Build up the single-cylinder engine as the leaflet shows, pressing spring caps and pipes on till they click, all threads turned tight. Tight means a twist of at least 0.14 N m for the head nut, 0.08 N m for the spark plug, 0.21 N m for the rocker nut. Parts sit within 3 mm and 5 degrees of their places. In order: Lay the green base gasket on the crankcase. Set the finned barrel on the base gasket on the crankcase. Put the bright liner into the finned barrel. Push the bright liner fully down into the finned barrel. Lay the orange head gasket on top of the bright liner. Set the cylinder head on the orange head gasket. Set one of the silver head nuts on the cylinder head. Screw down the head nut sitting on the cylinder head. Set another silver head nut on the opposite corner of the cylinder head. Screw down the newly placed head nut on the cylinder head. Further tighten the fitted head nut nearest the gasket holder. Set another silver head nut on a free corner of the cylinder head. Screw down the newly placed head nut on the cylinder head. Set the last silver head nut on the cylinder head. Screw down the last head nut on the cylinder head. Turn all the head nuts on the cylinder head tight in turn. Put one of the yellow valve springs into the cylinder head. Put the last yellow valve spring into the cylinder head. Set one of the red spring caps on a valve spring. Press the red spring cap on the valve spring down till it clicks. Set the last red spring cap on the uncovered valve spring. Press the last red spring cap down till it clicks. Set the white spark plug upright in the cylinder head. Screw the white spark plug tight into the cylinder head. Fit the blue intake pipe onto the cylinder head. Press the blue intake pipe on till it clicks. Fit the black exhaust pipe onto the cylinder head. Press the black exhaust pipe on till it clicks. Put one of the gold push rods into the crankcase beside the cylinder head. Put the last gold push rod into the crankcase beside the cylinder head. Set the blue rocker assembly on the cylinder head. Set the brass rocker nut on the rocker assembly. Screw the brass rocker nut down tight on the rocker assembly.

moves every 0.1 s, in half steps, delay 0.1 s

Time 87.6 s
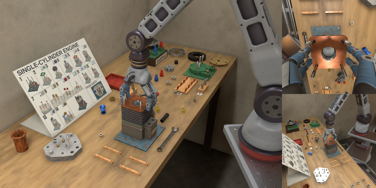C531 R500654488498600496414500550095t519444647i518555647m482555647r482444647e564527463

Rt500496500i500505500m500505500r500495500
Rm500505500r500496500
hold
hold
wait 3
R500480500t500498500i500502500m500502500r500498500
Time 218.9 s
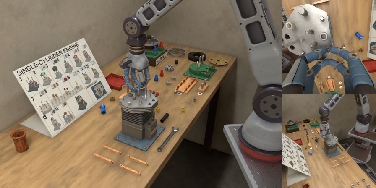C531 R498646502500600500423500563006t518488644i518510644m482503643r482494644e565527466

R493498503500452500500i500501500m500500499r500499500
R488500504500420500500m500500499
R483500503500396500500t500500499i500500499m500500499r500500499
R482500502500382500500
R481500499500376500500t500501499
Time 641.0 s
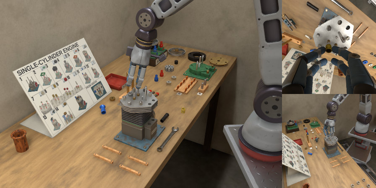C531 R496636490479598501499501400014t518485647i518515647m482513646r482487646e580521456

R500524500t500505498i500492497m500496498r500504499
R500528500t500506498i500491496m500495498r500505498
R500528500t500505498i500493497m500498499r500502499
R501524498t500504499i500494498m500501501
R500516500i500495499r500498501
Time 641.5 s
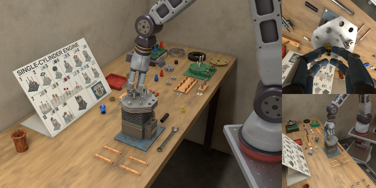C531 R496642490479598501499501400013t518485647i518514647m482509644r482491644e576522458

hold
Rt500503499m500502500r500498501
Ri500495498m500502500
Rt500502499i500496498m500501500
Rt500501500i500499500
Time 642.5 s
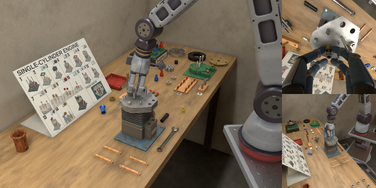C531 R496643490479598501499501400016t518484647i518516648m482512645r482488645e576522458

Rt500495500i500506500m500507501r500493501
Ri500505499m500507501r500493501
Ri500503499m500506501r500494501
hold
hold
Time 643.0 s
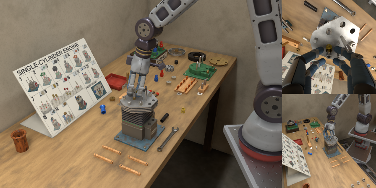C531 R496643490479598501499501400026t518479647i518521647m482520646r482480647e576522458

hold
Rr500499500
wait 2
R500480500t500498500i500502500m500503500r500497500
R500458500
R503438502
R512438508499500497500
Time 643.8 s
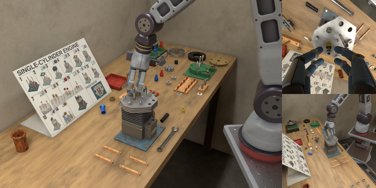C531 R496636490479598501499501400030t518477647i518523647m482523646r482477647e580521456

R538466526499500494500
R561506545498500492500
R584536558500500490500
R593550562501498488500
R597554567499498487500
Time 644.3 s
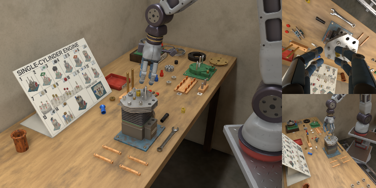C531 R513637501486599500499500400030t518477647i518523647m482523646r482476647e585519458

R597556567500500486500
R597558567502500487500
R595562563502500487500
R586574559501500488500
R572590550500500490500
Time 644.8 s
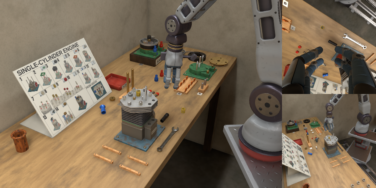C531 R538653518496600500500500400030t518477647i518523647m482523646r482476647e584522470

R554606538501500491500
R535610524502500494500
R516592511
R507564505
R502530501
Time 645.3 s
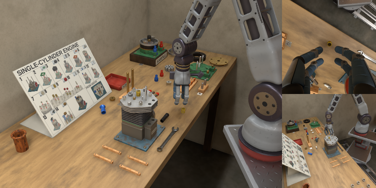C531 R546677523500600499500499400030t518477647i518523647m482523646r482476647e574531487

R500510500
hold
hold
hold
R499516497
R501534496
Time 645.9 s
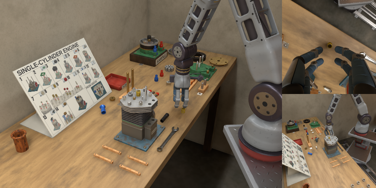C531 R546679523500600500500500400030t518477647i518523647m482523646r482476647e573533489

R501542496
R501538498
R500524500
hold
hold
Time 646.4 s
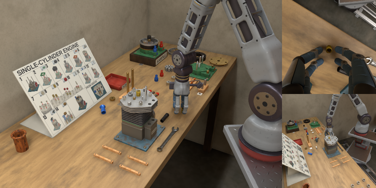C531 R546687523500600500500500400030t518477647i518523647m482523646r482476647e569537493

Rt500502500i500498500m500499500r500502500
Rt500506500i500495500m500495500r500505500
hold
Rt500506500i500495500m500495500r500505500
Rt500504500i500495500m500495500r500505500
Rt500501500i500499500m500499500r500501500
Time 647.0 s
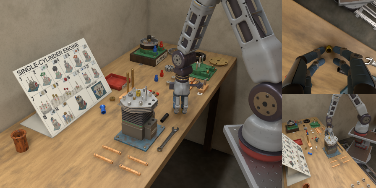C531 R546687523500600500500500400016t518485647i518517647m482517646r482483647e569537493

Rt500505498i500492498m500493498r500507498
Rt500512495i500484493m500485494r500515494
Rt500517493i500476489m500477490r500523490
hold
Ri500479491m500488495r500512495
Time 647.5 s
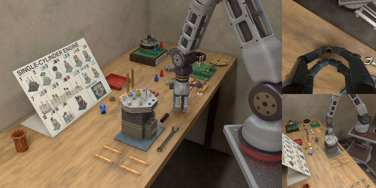C531 R546687523500600500500500400011t518487646i518514646m482505643r482494643e569537493

Rt500513495i500482493m500492497r500508497
Rt500510496i500485494m500495498r500506498
Rt500508497i500488496m500498499r500502499
Rt500506498i500491497m500501500r500499500
R500496500t500504498i500494498m500503501r500497501
R500482500t500503499i500495499m500504502r500496502
R500460500t500503499i500496499m500505502r500496502
R499426497t500503499r500496501
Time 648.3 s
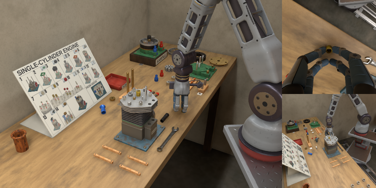C531 R546683523500600500500500400013t518486647i518516647m482510645r482490645e571534491

R495398497t500502499i500497499m500503501r500497501
R480386486
R462390474i500496498
R442404457t500505498i500492497m500497499r500503499
R429418448t500507498i500490497m500494498r500506498
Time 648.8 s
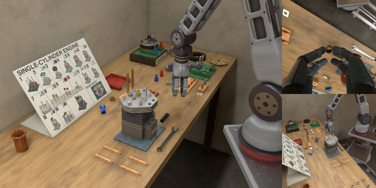C531 R539656517500600500500500400013t518486646i518515646m482512645r482488646e582523471

R417430440t500509497i500488496m500492497r500508497
R414436438499500502500
R411440436t500506497i500491496m500499499r500501499
R412440434t500504499i500493498m500502501r500498501
R412442434499500502500t500503499i500495498m500504501r500496501
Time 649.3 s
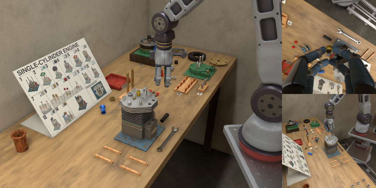C531 R517639502500600501500501400012t518486646i518515646m482507644r482492644e581521460

R412442437i500496499m500504502
R412446437t500503499i500497499m500504501r500496501
R416454439499500502500m500503501r500497501
R432484451t500502499i500497499m500503501r500497501
R450518463i500497499
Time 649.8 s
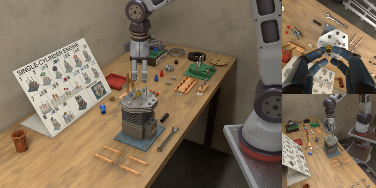C531 R495627486500600501500501400014t518486647i518516647m482512645r482488645e575522456

R472540481m500501500r500499500
R488542492t500505498i500494498m500497499r500503499
R498528499t500507498i500491497m500494498r500506498
Rt500509497i500488495m500491497r500509497
Ri500487495
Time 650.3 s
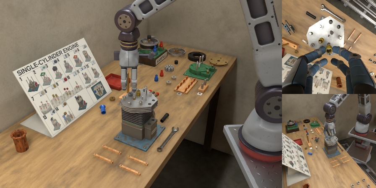C531 R492635483499600500500500400012t518487647i518515647m482508644r482492644e569524457

Rt500506497i500490496m500498499r500502499
Rt500504498i500493498m500502501r500498501
Rt500503498i500495498m500504501r500496501
Rt500503499m500504501r500496501
Rt500502499i500496499m500504501r500496501
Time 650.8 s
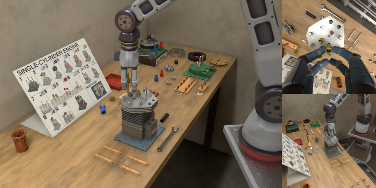C531 R492635484499600500500500400013t518486646i518515646m482509644r482491644e569524457

Rt500505499i500493498m500499500r500500501
R501506503t500508497i500489496m500494498r500506498
R501514503500502500500t500511496i500485494m500490496r500510496
R499518502t500509496i500488495m500494497r500506497
R500518500t500506498i500491497m500500499r500501500
